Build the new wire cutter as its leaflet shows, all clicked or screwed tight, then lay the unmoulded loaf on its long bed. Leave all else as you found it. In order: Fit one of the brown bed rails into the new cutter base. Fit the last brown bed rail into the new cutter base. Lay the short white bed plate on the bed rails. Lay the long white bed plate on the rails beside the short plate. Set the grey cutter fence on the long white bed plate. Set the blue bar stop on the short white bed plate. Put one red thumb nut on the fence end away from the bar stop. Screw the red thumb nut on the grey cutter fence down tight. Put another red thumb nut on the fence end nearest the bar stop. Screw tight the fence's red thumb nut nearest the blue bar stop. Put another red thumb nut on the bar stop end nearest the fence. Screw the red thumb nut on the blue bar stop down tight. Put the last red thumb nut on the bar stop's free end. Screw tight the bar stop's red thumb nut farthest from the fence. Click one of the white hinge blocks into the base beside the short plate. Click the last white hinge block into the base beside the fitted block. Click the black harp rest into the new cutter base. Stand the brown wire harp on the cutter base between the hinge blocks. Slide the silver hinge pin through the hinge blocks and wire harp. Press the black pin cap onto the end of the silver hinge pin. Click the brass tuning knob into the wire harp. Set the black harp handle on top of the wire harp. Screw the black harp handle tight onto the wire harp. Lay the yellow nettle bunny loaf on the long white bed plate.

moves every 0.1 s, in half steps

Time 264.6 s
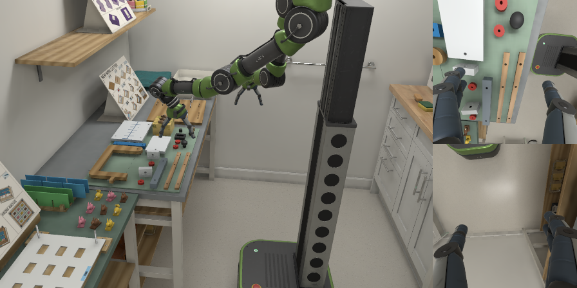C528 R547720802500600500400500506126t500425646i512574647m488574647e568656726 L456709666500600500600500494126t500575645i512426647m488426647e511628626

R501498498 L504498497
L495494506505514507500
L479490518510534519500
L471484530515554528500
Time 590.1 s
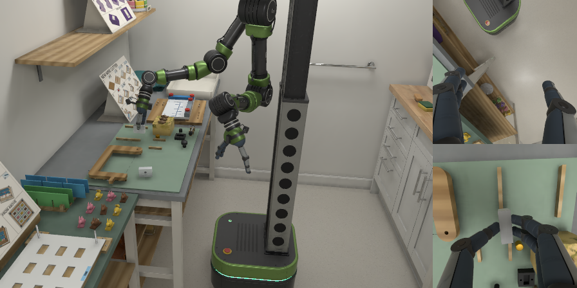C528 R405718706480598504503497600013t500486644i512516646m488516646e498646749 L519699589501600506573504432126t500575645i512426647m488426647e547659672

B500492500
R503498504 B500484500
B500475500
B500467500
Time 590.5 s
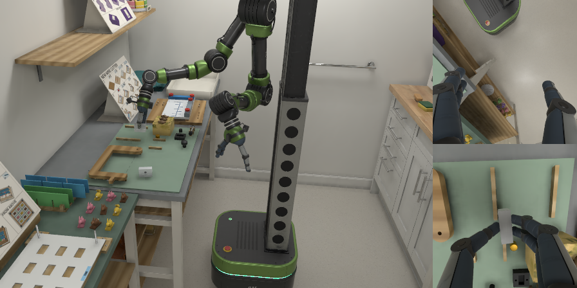C528 R406718712480598504503496600013t500486644i512516646m488516646e498646755 L519699595501600506573504432126t500575645i512426647m488426647e548658678

B499459500
B499452500
B500446501
B500442501
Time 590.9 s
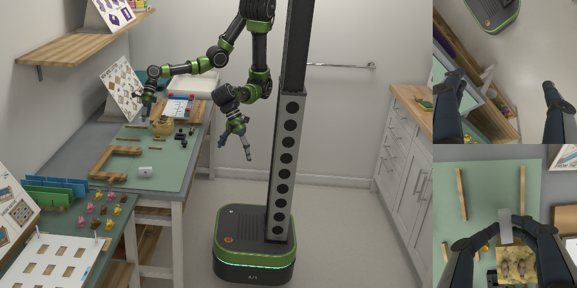C528 R408718733480598504503497600013t500486644i512516646m488516646e500646776 L521699616501600506574504432126t500575645i512426647m488426647e550658699

Rt500525487i500475488 B499438500
B499434500
B500432500
B500431500
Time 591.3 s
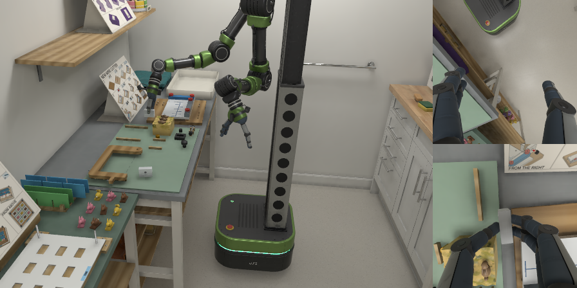C528 R410718761480598504503497600013t500485644i512516646m488516646e502646804 L523699644501600506574504432126t500575645i512426647m488426647e552658727

B499430500
B499431501
B500433501
B500437500
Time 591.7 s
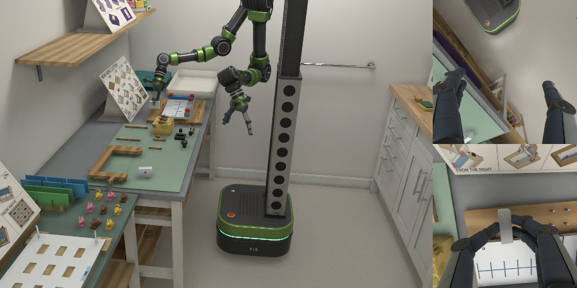C528 R412718792480598504503497600013t500485644i512516646m488516646e505646834 L526699675501600506574504432126t500575645i512426647m488426647e554659757

B499441500
B499446500
B500451501
Rm500474487 B500458500
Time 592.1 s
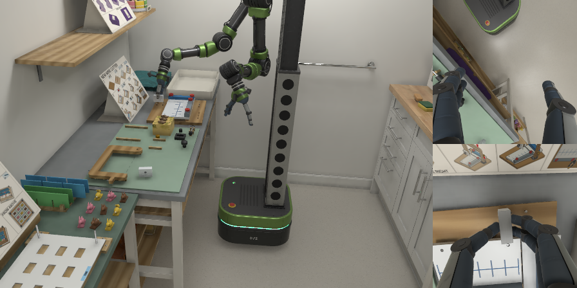C528 R414718816480598504503497600013t500485644i512516646m488516646e507646858 L528699699501600506574503433126t500575645i512426647m488426647e556659781

B499465500
B499473500
B500481500
B500490500
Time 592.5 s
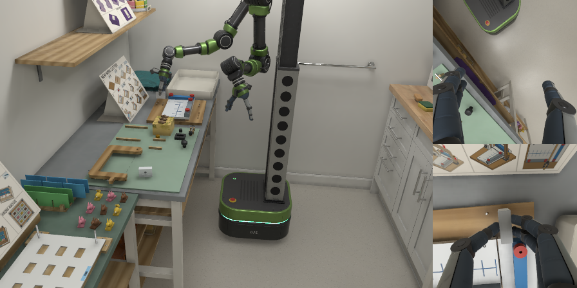C528 R415718829480598503503497600013t500485644i512516646m488516646e508646871 L529699712501600506574503433126t500575645i512426647m488426647e557659794

hold
hold
hold
hold
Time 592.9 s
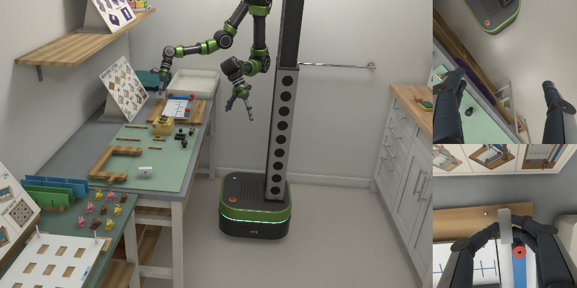C528 R415718828480598504503497600013t500485644i512516646m488516646e508646871 L529699712501600506574504433126t500575645i512426647m488426647e557659795

hold
hold
R502498496506502501500
R502498488511504501500
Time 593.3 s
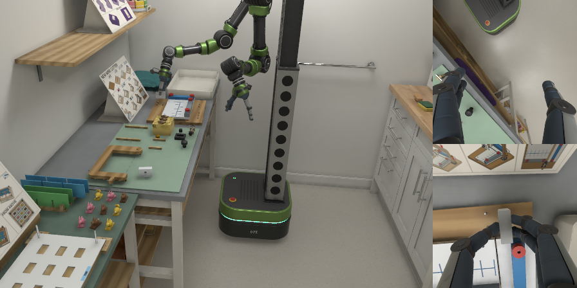C528 R415718829480598505503496600013t500485644i512516646m488516646e508646871 L529699712501600506574504433126t500575645i512426647m488426647e558659795

R503496486511502501500
Rt500525488
hold
hold
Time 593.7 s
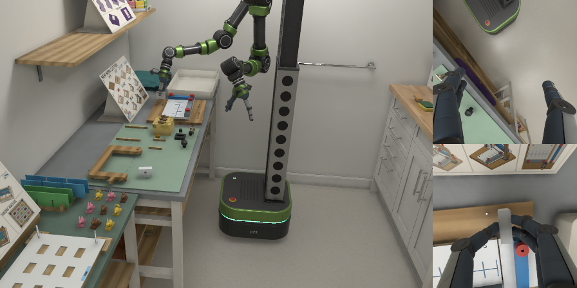C528 R416718827480597509504491600014t500485644i512516646m488515646e507645869 L529699712501600506574504433126t500575645i512426647m488426647e557659795

hold
R501512503499500502500
R500524500497500501500
R500526500
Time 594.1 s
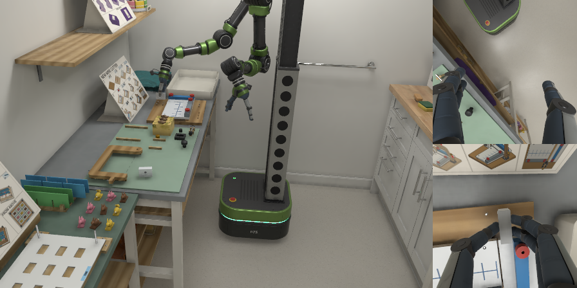C528 R415720827479597509504492600014t500485644i512516646m488515646e507645869 L529699712501600506574504433126t500575645i512426647m488426647e557659795

R502520501
R502516501
R504516502
R504516502
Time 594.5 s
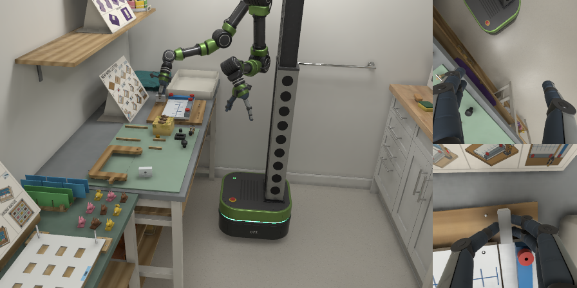C528 R415723827479597508504492600014t500485644i512516646m488515646e506644869 L529699712501600506574504433126t500575645i512426647m488426647e557659795

R504516502
R503514504
hold
hold
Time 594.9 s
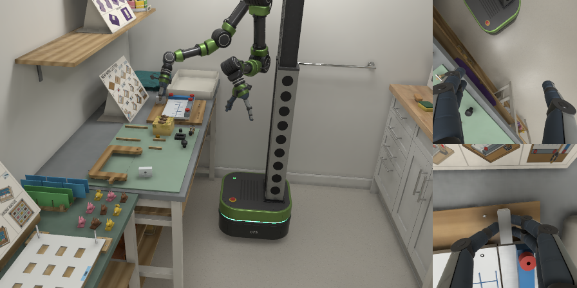C528 R415726827479597508504492600014t500485644i512516646m488515646e505643869 L529699712501600506574504433126t500575645i512426647m488426647e558659795

hold
hold
R501506503t500527487i500474487m500474487
R501514503
R501520503
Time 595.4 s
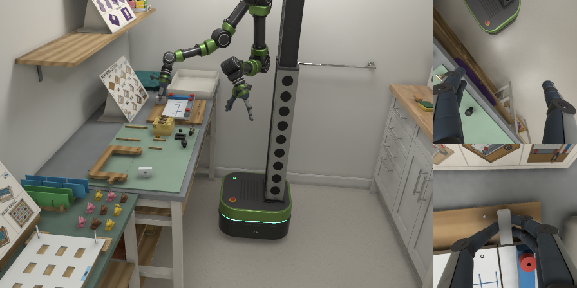C528 R415726827479597508504493600013t500485644i512515646m488515646e504643869 L529699712501600506574504433126t500575645i512426647m488426647e557658795

R503528504
R503534504500500500500
R503540504t500530482i500476489m500476489
R503540504
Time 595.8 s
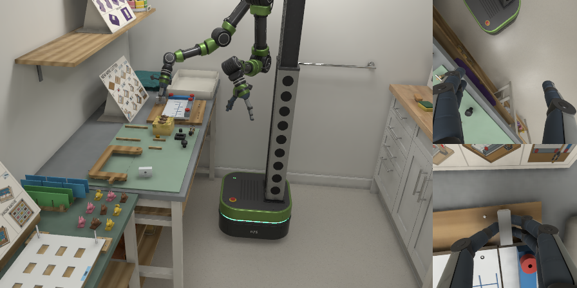C528 R415727826478597508504493600013t500486644i512516645m488516645e503642868 L530699712500600506574504432126t500575645i512426647m488426647e558658795

R502538505
hold
Rt500527485i500475490
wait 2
R502524505
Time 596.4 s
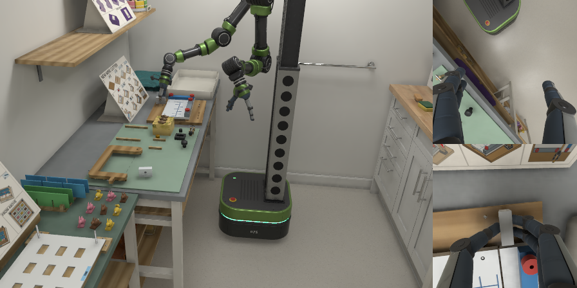C528 R415727826478597508505493600013t500487642i512517645m488517645e503642868 L530699712500600506574504433126t500575645i512426647m488426647e558658795

R502512505
R502502505
R502492505
R502492505
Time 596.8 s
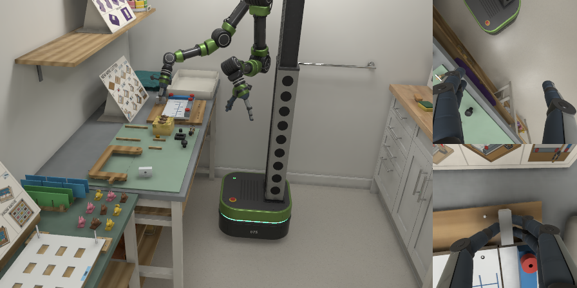C528 R415727826479597508504492600013t500486643i512517645m488516645e504643868 L529699712501600506574504433126t500575645i512426647m488426647e557659794

R500492504
hold
hold
hold
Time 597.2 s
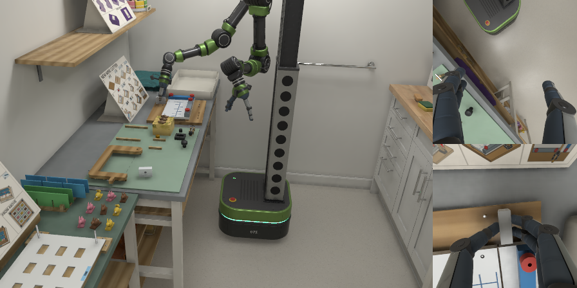C528 R416726826479597508504492600013t500485643i512516646m488516646e505643869 L529699712501600506574504433126t500575645i512426647m488426647e557659795

hold
Rt500516493i500487495m500487495
Rt500501500i500499500m500499500
Rt500499500i500501500m500501500
Rt500498500i500503500m500503500
Rt500498500i500504500m500504500
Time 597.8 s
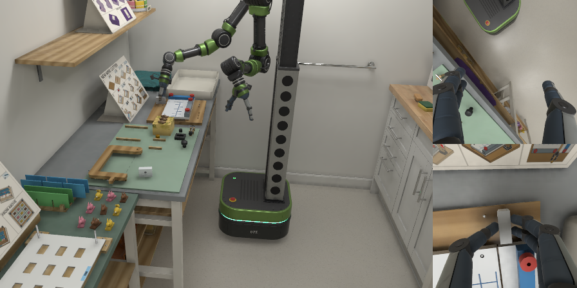C528 R415726827479597508504493600018t500482644i512518646m488517646e505643869 L529699712501600506574504433126t500575645i512426647m488426647e558659795

Rt500496500i500505500m500505500
Rt500494500m500505500
Ri500503500
Rt500497501
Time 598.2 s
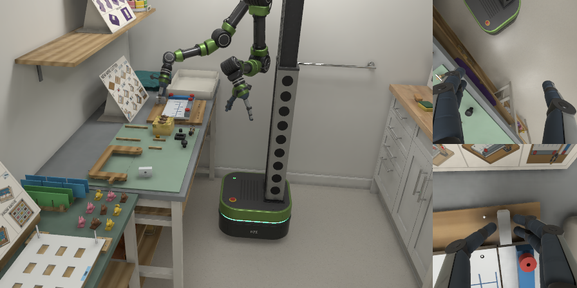C528 R415726827479597508504493600029t500477644i512522646m488522646e505643869 L529699712501600506574504433126t500575645i512426647m488426647e557659795

hold
R504492502
R504478502i500501500
R504458502t500491500i500509500m500509500
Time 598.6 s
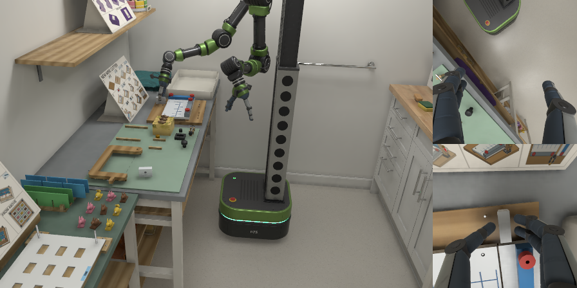C528 R415724827479597508504493600031t500475645i512524646m488523646e505644869 L529699712501600506574504433126t500575645i512426647m488426647e557659795

R504436502t500483500i500518500m500518500
R504424502t500483500i500517500m500517500
R502426501
R504444502i500505500m500505500
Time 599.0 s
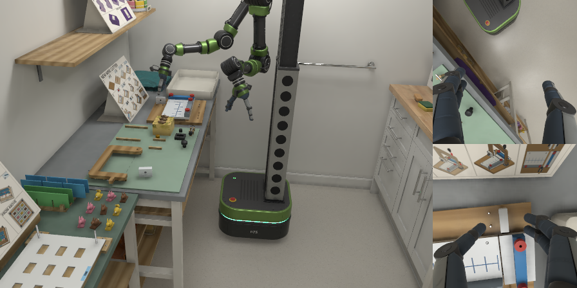C528 R415712827479597508504493600066t500458646i512541646m488541646e508646870 L529699712501600506574504433126t500575645i512426647m488426647e557659795

R504468502
hold
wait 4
R502498501
hold
